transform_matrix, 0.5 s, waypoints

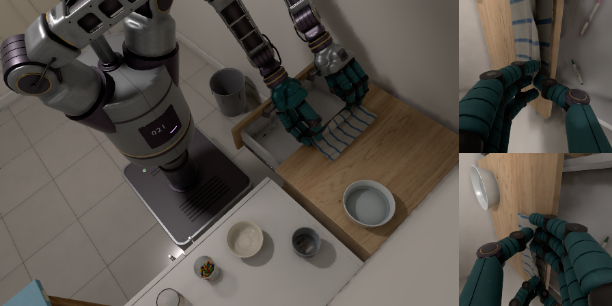R 540 404 185, 72 1 -69, -69 0 -72, 0, tips 0 -19 232, 37 -1 232, 0 9 236, -37 -2 232. L 542 627 181, 72 0 -69, -69 1 -72, 0, tips 0 9 230, 37 -4 232, 0 -18 237, -37 -4 232. Camera 924 -135 1220, -46 22 -86, 65 74 -15
right matrix: 0.011 -0.694 0.720 0.540 -1.000 0.000 0.015 0.404 -0.010 -0.720 -0.694 0.185; gripper: 0.000; thumb: 0.000 -0.019 0.232; index: 0.037 -0.001 0.232; middle: 0.000 0.009 0.236; ring: -0.037 -0.002 0.232
left matrix: -0.007 -0.692 0.721 0.542 -1.000 0.006 -0.004 0.627 -0.001 -0.721 -0.692 0.181; gripper: 0.000; thumb: 0.000 0.009 0.230; index: 0.037 -0.004 0.232; middle: 0.000 -0.018 0.237; ring: -0.037 -0.004 0.232

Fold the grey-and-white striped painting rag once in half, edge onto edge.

right matrix: 0.007 -0.698 0.716 0.535 -1.000 0.003 0.012 0.404 -0.011 -0.716 -0.698 0.185; thumb: 0.000 -0.005 0.227; middle: 0.000 -0.002 0.232
left matrix: -0.007 -0.694 0.720 0.537 -1.000 0.007 -0.003 0.627 -0.003 -0.720 -0.694 0.181; thumb: 0.000 0.001 0.227; index: 0.037 -0.003 0.231; middle: 0.000 -0.004 0.231
